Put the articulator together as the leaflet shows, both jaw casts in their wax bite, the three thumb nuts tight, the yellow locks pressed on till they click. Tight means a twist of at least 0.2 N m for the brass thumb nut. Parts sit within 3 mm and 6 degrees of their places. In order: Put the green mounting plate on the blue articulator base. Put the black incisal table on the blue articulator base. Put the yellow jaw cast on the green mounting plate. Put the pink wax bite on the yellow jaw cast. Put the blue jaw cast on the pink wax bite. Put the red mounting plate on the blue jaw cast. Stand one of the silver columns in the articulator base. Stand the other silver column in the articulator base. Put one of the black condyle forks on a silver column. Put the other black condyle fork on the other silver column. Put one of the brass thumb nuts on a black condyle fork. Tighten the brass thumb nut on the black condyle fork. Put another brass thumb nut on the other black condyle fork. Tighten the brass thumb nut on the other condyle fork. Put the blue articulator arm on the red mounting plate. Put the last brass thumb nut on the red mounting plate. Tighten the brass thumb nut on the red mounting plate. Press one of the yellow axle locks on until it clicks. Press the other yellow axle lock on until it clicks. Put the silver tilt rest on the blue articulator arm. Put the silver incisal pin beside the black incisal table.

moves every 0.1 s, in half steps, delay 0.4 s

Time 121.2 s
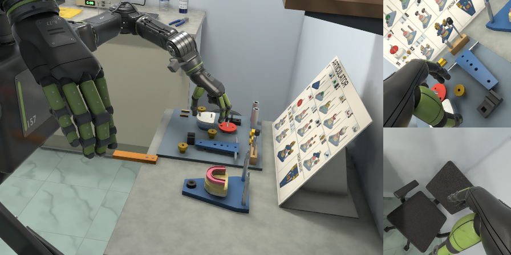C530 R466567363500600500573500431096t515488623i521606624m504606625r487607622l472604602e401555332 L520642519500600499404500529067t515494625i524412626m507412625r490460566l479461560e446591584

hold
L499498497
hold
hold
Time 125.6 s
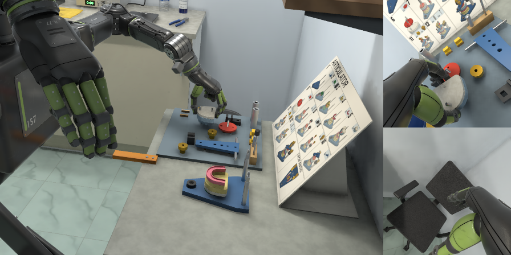C530 R466567363500600500573500431096t515488623i521606624m504606625r487607622l472604602e401555332 L519646531500600499401500513052t515486625i524419625m506419625r490457556l478458551e439593586

L504470431
L503476404502498501500t501478496e580474467
L505482392e593464458
L505482390501498498500
L505486390
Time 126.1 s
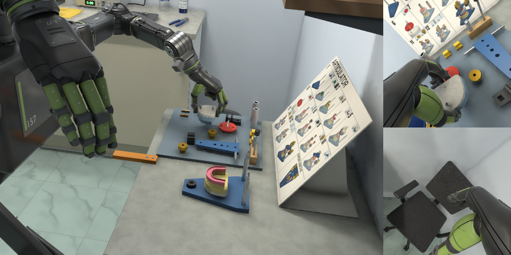C530 R466566363500600500573500431096t515488623i521606624m504606625r487607622l472604602e401555332 L519643527500600499401500513052t515486625i524419625m506419626r490457556l478458551e441592585

L503484391i499511499m500512497
L503484391
L503484391500498500500e578472409
L505484392e569472404
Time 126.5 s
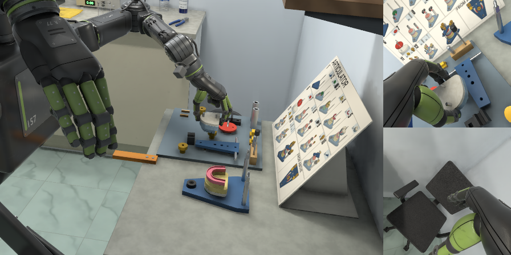C530 R466567363500600500573500431096t515488623i521606624m504606625r487607622l472604602e401555332 L521639505500600500401500512052t515486624i524419625m506419626r490457556l478458551e461586576

L504484393498498499500e559480404
L502486393e550482398
L501490399
L503502424
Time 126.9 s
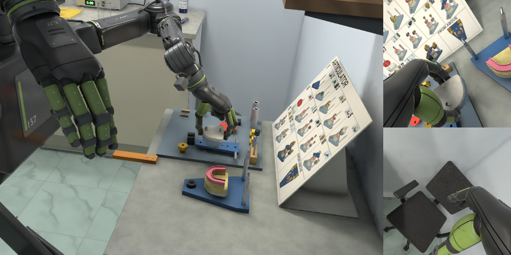C530 R466567363500600500573500431096t515488623i521606624m504606625r487607622l472604602e401555332 L522637480500600500401500511052t515486624i524420626m506419625r490457556l478458551e480580558

L502516454
L500512482499498497500
hold
hold
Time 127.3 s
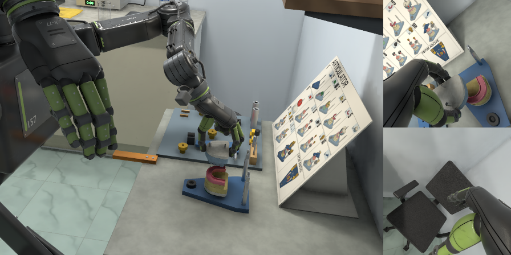C530 R466567363500600500573500431096t515488623i521606624m504606625r487607622l472604602e401555332 L523634456500600499401500510052t515486624i524420626m507419625r490457556l478458551e492576536

hold
hold
hold
hold
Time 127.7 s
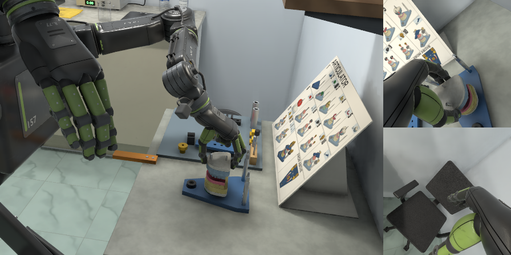C530 R466567363500600500573500431096t515488623i521606624m504606625r487607622l472604602e401555332 L523637450500600499400500509052t515486624i524420626m507419625r490457556l478458551e494578529

L500496504
hold
hold
hold
L496498503
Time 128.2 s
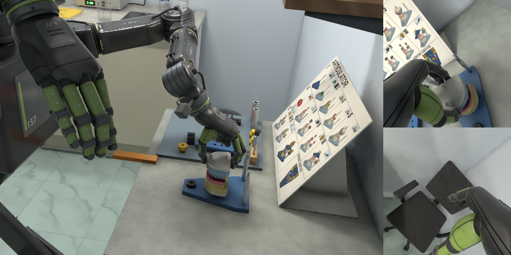C530 R466567363500600500573500431096t515488623i521606624m504606625r487607622l472604602e401555332 L523637450500600499400501509052t515486624i524420626m507419625r490457556l478458551e494578529

L496500503502500501500
L499502502
L499504502
L499504502
L498504504
L496504503
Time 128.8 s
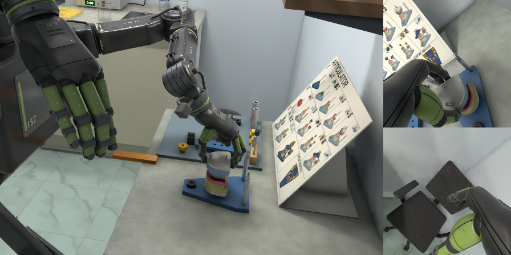C530 R466567363500600500573500431096t515488623i521606624m504606625r487607622l472604602e401555332 L523637450500600500400500509052t515486624i524420626m507419625r490457556l478458551e494578529

L497504501
L499504502
L499502502
hold
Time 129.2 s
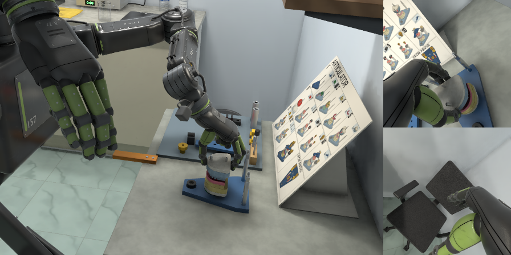C530 R466567363500600500573500431096t515488623i521606624m504606625r487607622l472604602e401555332 L524639450500600500400500509052t515486624i524420626m507419625r490457556l478458551e494578529

hold
Lt500488499i499506500m500506499
Lt499500500i500501500m500501500
Lt500502500i500498500m500498500
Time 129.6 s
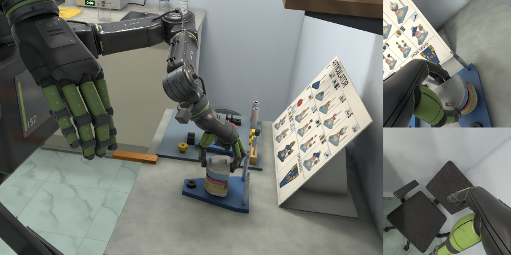C530 R466567363500600500573500431096t515488623i521606624m504606625r487607622l472604602e401555332 L523640450500600500400500509053t515487625i524419626m507419625r490457556l478458551e494579529

Lt500504500i500496500m500496500
Lt500510500i500490500m500490500r500501502l500501501
Li500492500m500492500r500504504l501502505
Lt500505500r500501505l500501504
Lm500499500r500501503l501502504
Lt500499500r500499504l500501504
Ll501501504
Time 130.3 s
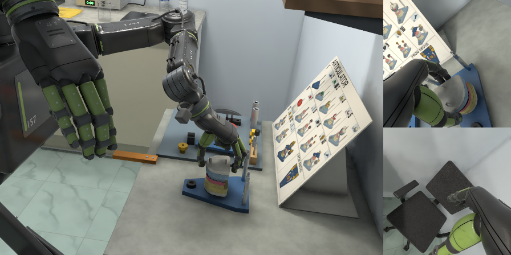C530 R466567363500600500573500431096t515488623i521606624m504606625r487607622l472604602e401555332 L523640450500600500400500509068t515495625i524412626m507412626r490458557l478459551e494579529

Lr500500503
Lr500500502
hold
Lr500501501
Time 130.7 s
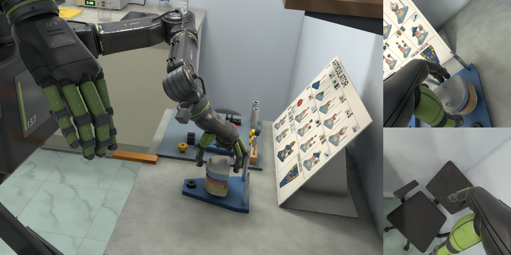C530 R466567363500600500573500431096t515488623i521606624m504606625r487607622l472604602e401555332 L523640450500600500400500509073t515497625i524409626m507409626r490459563l478461557e494579529

L498492504
L498482504
L497462505
L498438508
L504444535t500498500m500501500e484472534
L512478574499502502500t501489500i500505500m500506499r500500499l500499499e474492570
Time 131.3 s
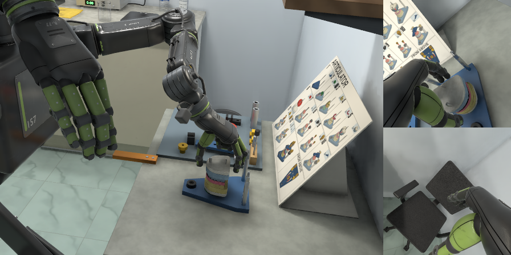C530 R466567363500600500573500431096t515488623i521606624m504606625r487607622l472604602e401555332 L523639450500600500400500509073t515497625i524409626m507409626r490460566l479461559e494579529

L517508601t500497500i500501500m500502500r500500501l500499500e465512592
L517520610t500487499i499507500m500508499r500500498l500499499e458526598
L518524608500502500500t500503499i500501499m500499500r500500501l500500501e453526591
L517526605t500505500m500499500e448524582
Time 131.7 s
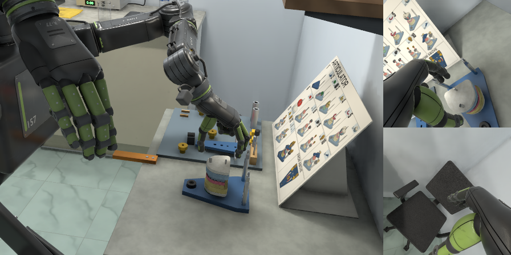C530 R466567362500600500573500431096t515488623i521606624m504606625r487607622l472604602e401555332 L524629453500600500400500509072t515497625i524409626m507409626r490460566l479461559e492574533

L518524603t500507500i501497500e443524579
L518524603500502500500
L517524605
L517526605500502500500
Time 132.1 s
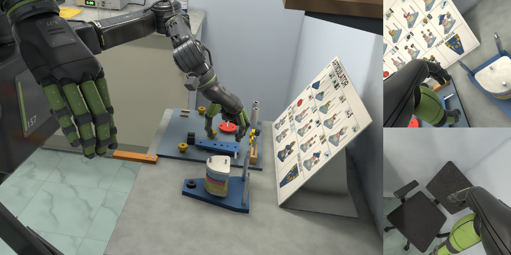C530 R466567363500600500573500431096t515488623i521606624m504606625r487607622l472604602e401555332 L528633476499600499401499511056t515487624i523415625m507416625r490460565l479460559e483578553

L516524603
L516524603
L515520591501502498500
L510516569
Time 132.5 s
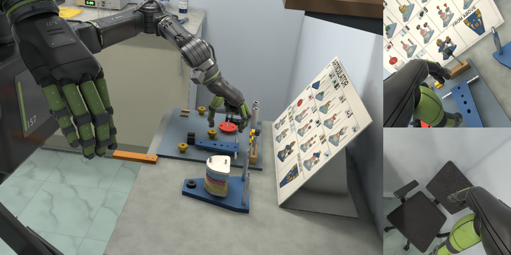C530 R466567363500600500573500431096t515488623i521606624m504606625r487607622l472604602e401555332 L532639499499600499401499512066t515493624i524412625m507413625r490460566l479461560e470584569

L505508542
L501502516
hold
hold
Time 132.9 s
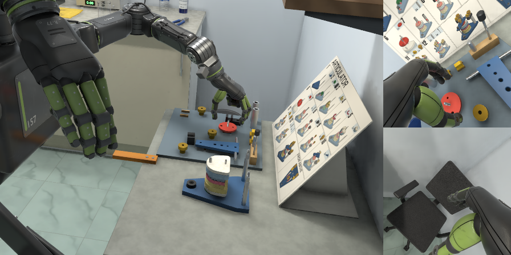C530 R466567363500600500573500431096t515488623i521606624m504606625r487607622l472604602e401555332 L536645521500600500401500514066t515493624i524412625m507413625r490460566l479461560e457589578

hold
hold
hold
L497496496
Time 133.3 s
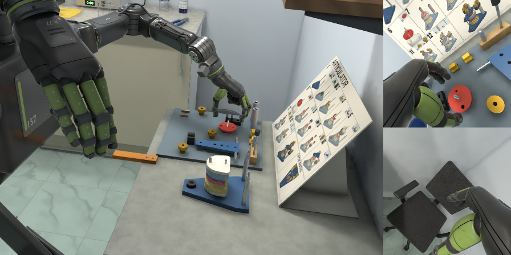C530 R466567363500600500573500431096t515488623i521606624m504606625r487607622l472604602e401555332 L537646527500600500401500514066t515493624i524412625m507413625r490460566l479461560e455590580

hold
hold
hold
L498512499
L498528499
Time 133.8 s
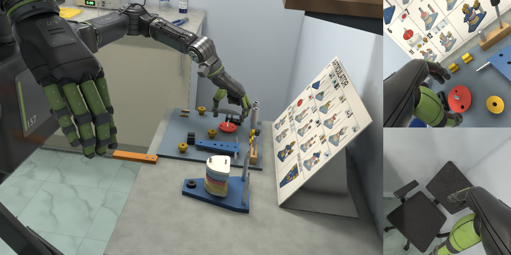C530 R466567363500600500573500431096t515488623i521606624m504606625r487607622l472604602e401555332 L537646526500600500401500514066t515493624i524412625m507413625r490460566l479461560e455590580

L499534502
L499532502e503498495
L498524499
L498514499498500499500
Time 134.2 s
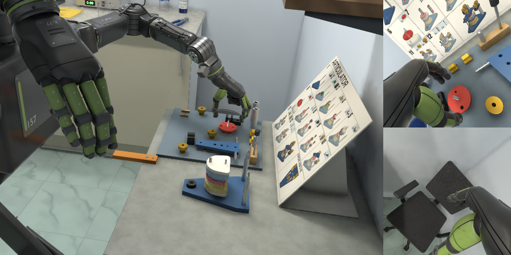C530 R466567363500600500573500431096t515488623i521606624m504606625r487607622l472604602e401555332 L537647526500600500401500514066t515493624i524412625m507413625r490460566l479461560e455590580

L498508499
hold
hold
Lt500494500i500506500m500506500
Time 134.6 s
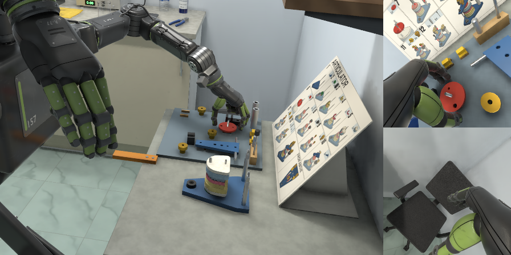C530 R466567363500600500573500431096t515488623i521606624m504606625r487607622l472604602e401555332 L537654526500600500401500514066t515493624i524412625m507413625r490460566l479461560e456590579

Li500512500m500511500
Lt500494500m500505500
Lt499500500
Lt500493500i499500500m500502500r500500499
Lt501486499i499503499m499506499r500500497l500500497
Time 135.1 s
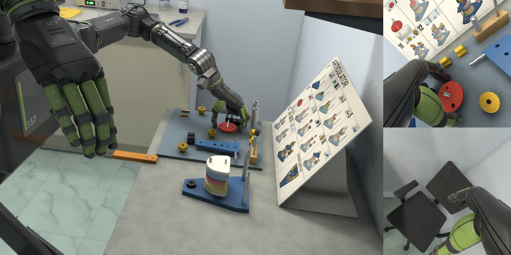C530 R466567363500600500573500431096t515488623i521606624m504606625r487607622l472604602e401555332 L537655526500600499401500514063t515492624i524414625m507414625r490460566l479461560e456591579

Lt502480498i499506499m499508498l501500497
Lt501483498i499508499r500500497
Lt501482498i499510499m500510498r500500497l501499498
Lr500500497l500500498
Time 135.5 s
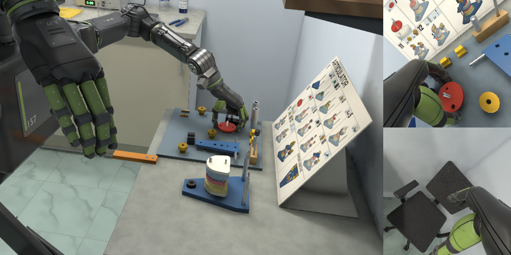C530 R466567363500600500573500431096t515488623i521606624m504606625r487607622l472604602e401555332 L537655526500600499401500514054t515490624i524421626m507420625r490460566l479461560e456591579

Lr500500497l500500498
Lr500500497l500500498
hold
L498494499r500499498l500499498
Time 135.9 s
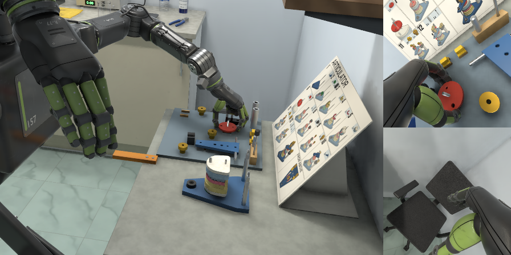C530 R466567363500600500573500431096t515488623i521606624m504606625r487607622l472604602e401555332 L537655526500600499401500514052t515487624i524421625m506420625r490460562l479460556e456591579

L498490499
L498482499
L498476499r499499499l500499499
L498478499
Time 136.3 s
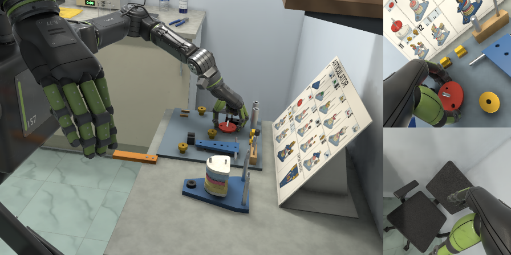C530 R466567363500600500573500431096t515488623i521606624m504606625r487607622l472604602e401555332 L537655526500600499401500514052t515488625i524421625m506421625r490460559l479460554e456591579

L497484501
L497490501t500481497r500499499
hold
hold
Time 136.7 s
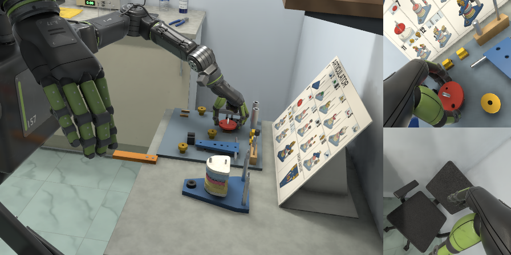C530 R466567363500600500573500431096t515488623i521606624m504606625r487607622l472604602e401555332 L537652526500600499401500514052t515488625i524421625m506421625r490459557l478459552e456590580

L498498499
L497496496
L495486482
L494474462
